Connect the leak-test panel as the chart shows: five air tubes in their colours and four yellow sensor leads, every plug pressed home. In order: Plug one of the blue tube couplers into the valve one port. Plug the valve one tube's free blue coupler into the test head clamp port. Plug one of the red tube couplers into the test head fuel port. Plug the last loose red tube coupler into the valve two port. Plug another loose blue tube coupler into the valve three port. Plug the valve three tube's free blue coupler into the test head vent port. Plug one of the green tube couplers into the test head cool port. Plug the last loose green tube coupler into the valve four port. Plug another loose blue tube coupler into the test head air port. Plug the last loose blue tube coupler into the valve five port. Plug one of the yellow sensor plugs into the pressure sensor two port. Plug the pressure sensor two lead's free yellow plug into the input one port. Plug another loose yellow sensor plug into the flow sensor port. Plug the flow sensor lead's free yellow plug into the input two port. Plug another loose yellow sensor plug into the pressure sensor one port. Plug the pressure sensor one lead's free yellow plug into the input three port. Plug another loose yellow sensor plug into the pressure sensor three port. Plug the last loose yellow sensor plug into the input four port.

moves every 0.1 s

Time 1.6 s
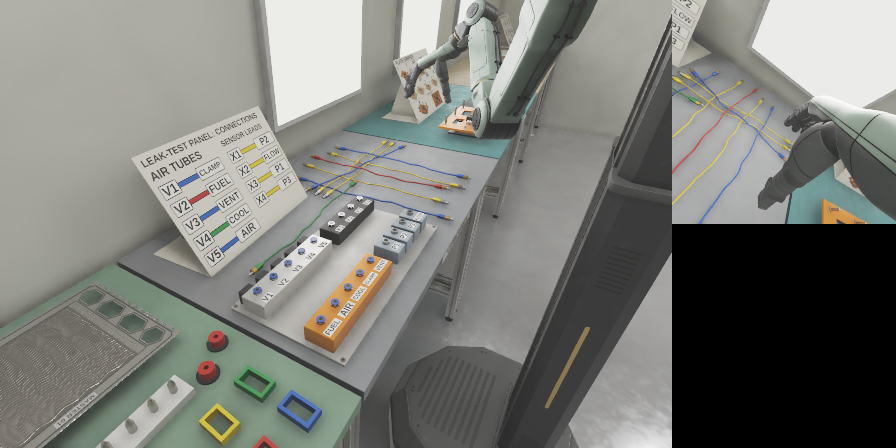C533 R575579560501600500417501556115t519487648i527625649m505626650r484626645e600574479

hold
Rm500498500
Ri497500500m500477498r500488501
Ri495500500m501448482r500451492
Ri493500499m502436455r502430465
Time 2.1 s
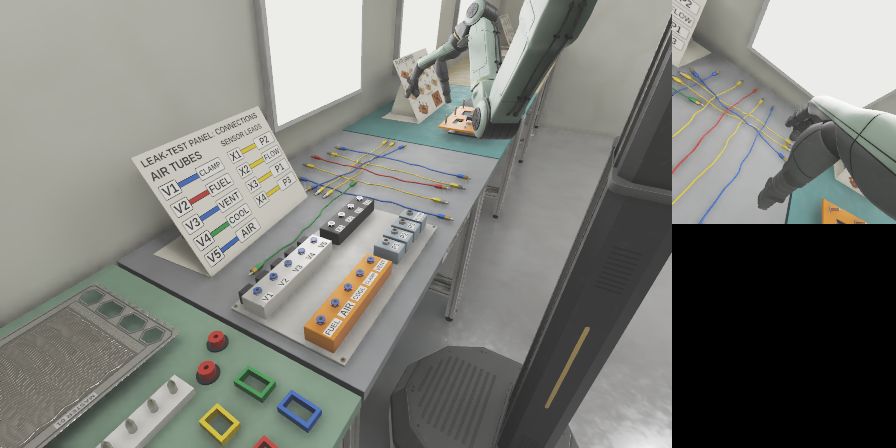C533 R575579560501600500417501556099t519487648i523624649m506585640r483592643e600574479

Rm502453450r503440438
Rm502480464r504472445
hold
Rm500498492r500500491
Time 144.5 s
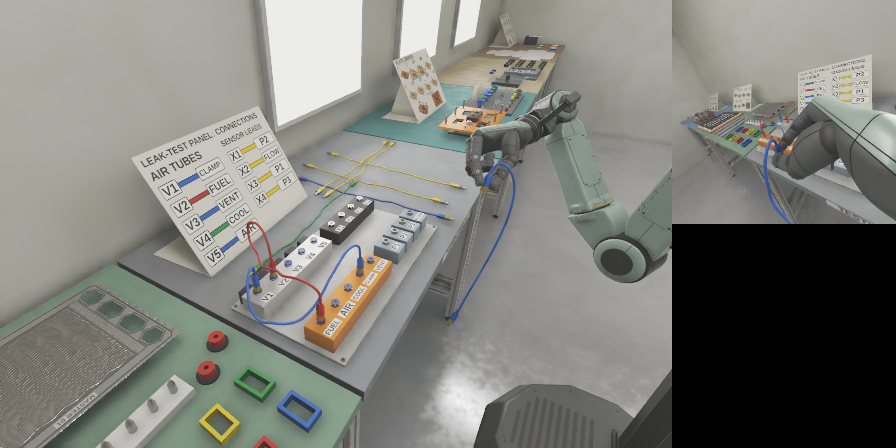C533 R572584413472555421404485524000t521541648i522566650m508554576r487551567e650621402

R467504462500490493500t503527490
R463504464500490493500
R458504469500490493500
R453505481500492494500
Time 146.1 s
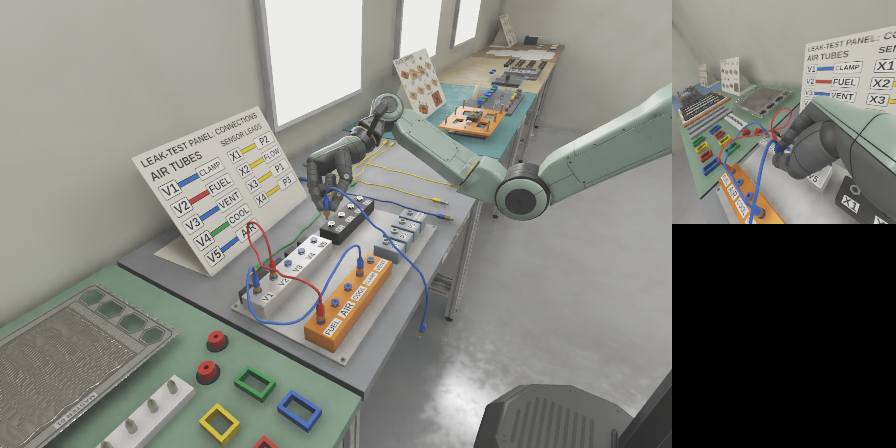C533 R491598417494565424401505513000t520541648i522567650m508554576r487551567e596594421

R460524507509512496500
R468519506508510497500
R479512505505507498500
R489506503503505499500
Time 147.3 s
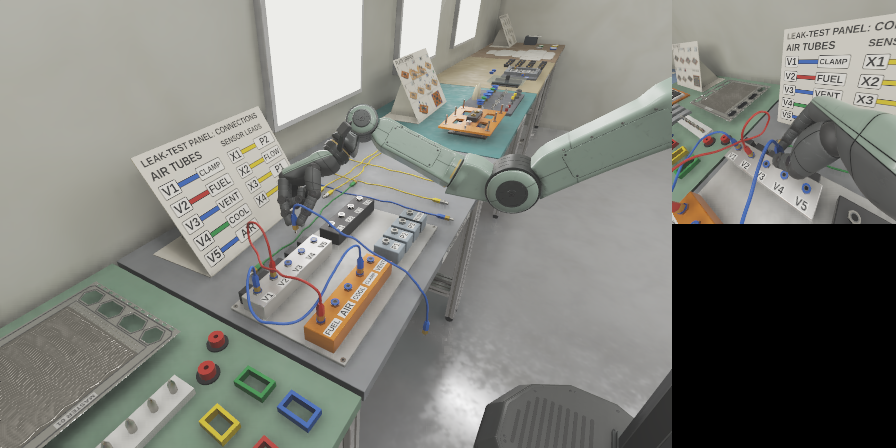C533 R476608421487573433404509528000t520541648i522567650m508554576r487551567e590588419

hold
hold
hold
hold
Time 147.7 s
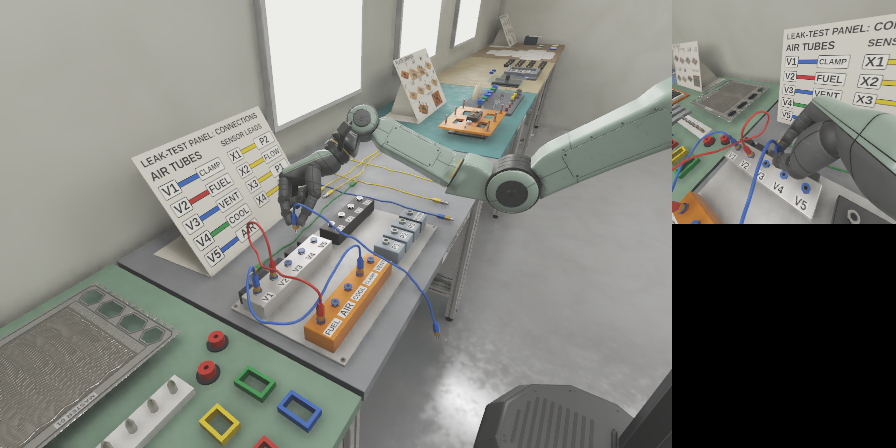C533 R476608421487573433404509528000t520541648i522567650m508554576r487551567e590588419

hold
hold
hold
hold
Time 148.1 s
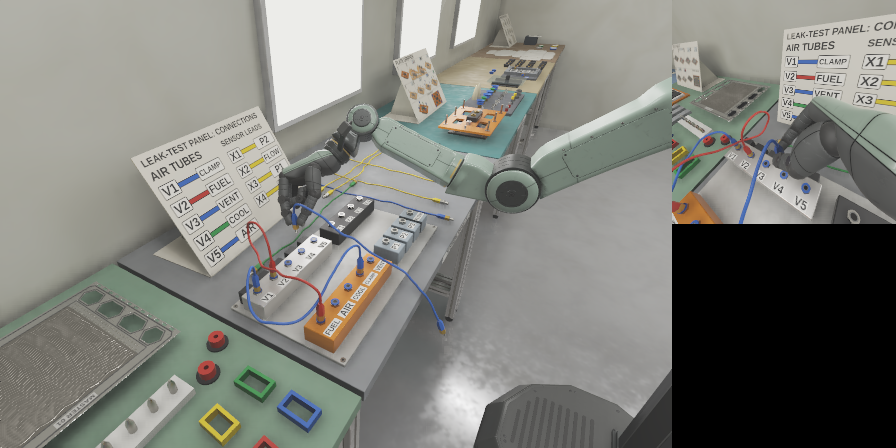C533 R476608421487573433404509528000t520541648i522567650m508554576r487551567e590588419

hold
hold
hold
hold
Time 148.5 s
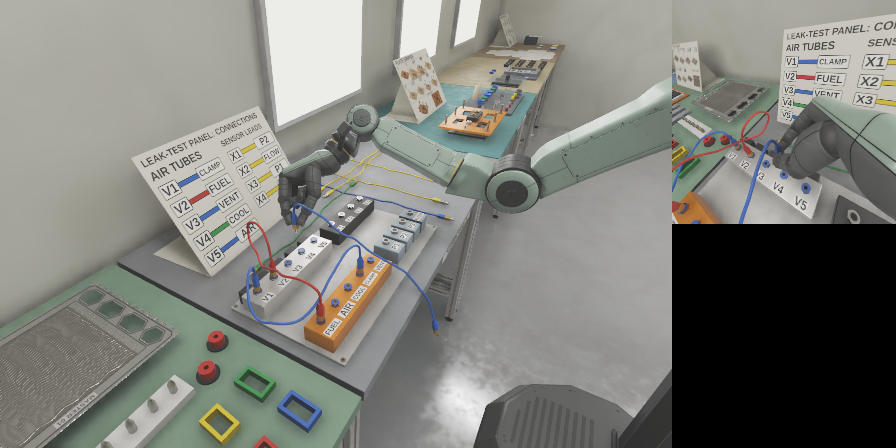C533 R476608421487573433404509528000t520541648i522567650m508554576r487551567e590588419

hold
hold
R497503487499500502500
R493507474498500504500
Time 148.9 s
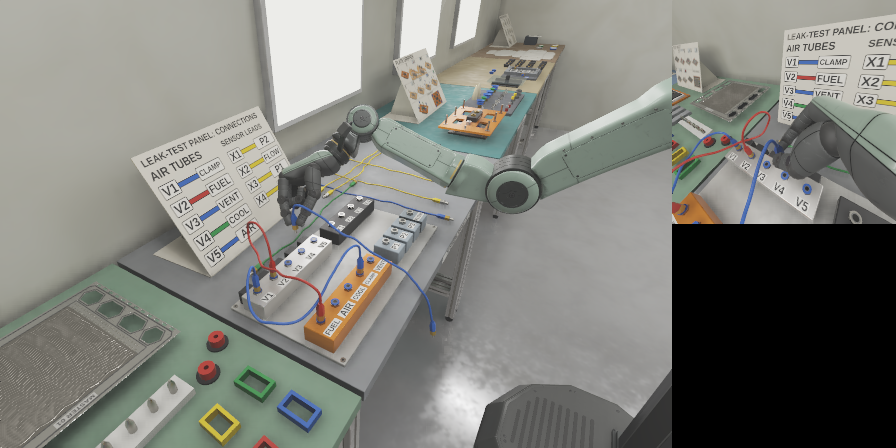C533 R476608421487573433404508528000t520541648i522567650m508554576r487551567e590589418

R493511472497500504500
R495513477497500503500
R497517487
R499517496
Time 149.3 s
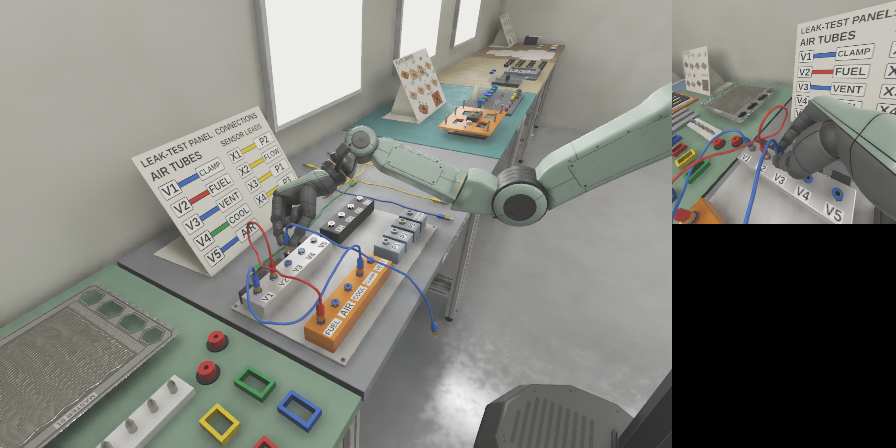C533 R473613409483569430404505527000t520541648i522567650m508554576r487551567e591593413

R500511500
R500504500
hold
hold
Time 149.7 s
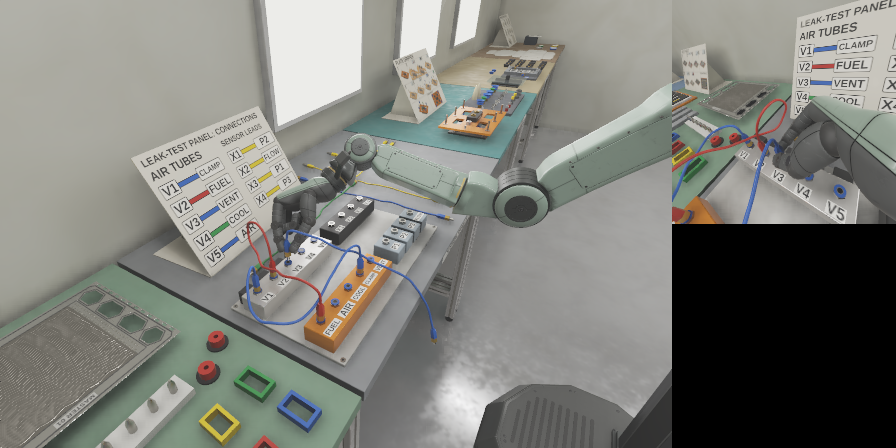C533 R473617409483569430404504527000t520541648i522567650m508554576r487551567e592593413

hold
hold
hold
R500501500
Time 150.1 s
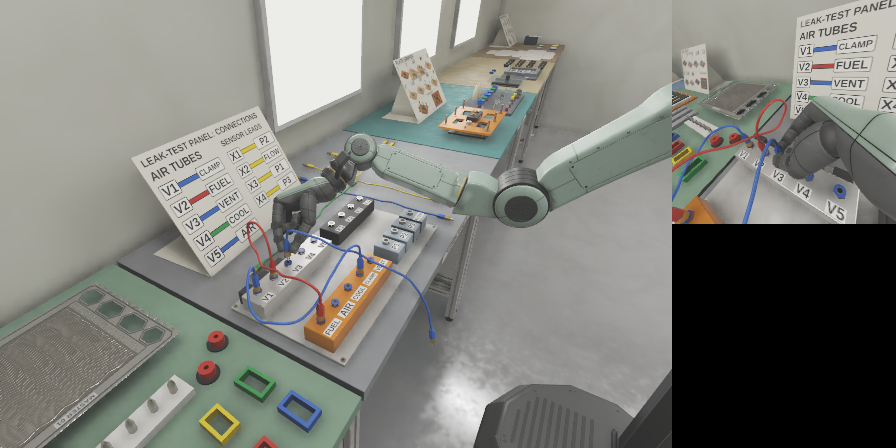C533 R473617409483569430404504528000t520541648i522567650m508554576r487551567e592593413

R500503500
R500505500
R500505500
R499505500
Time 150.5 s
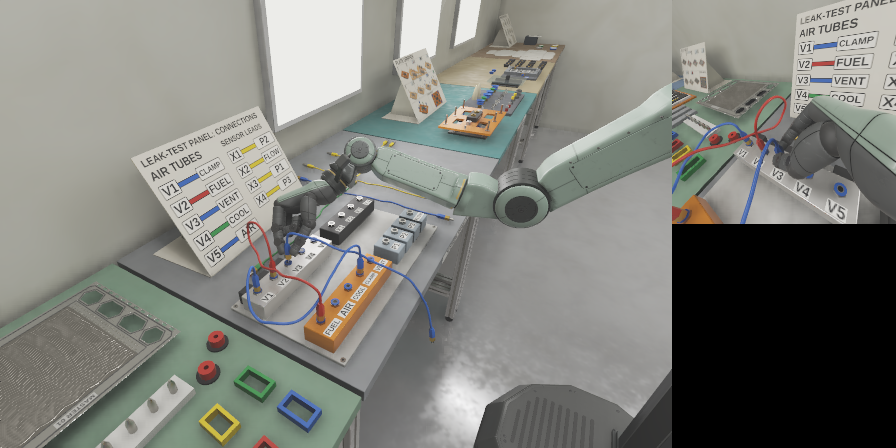C533 R473619409483569430404505527000t520541648i522567650m508554576r487551567e592593413

R499505500
R500506500
R501507500
R500508500
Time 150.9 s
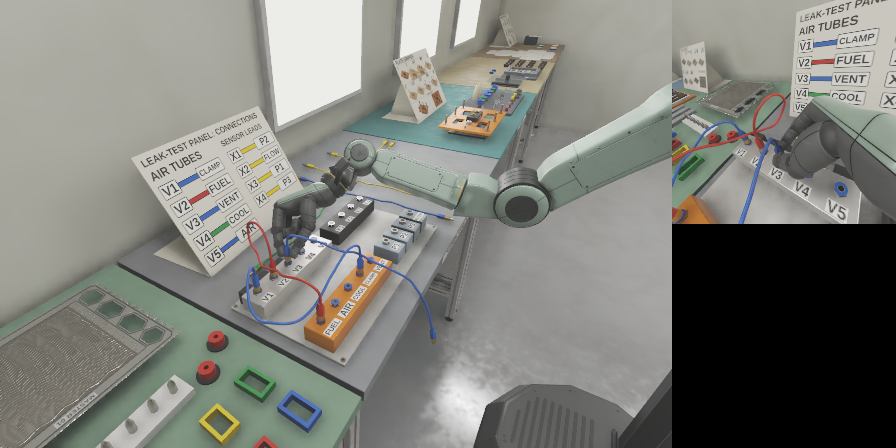C533 R472620409483569430404504528000t520541648i522567650m508554576r487551567e592593413

R500500500500500500500
hold
hold
hold
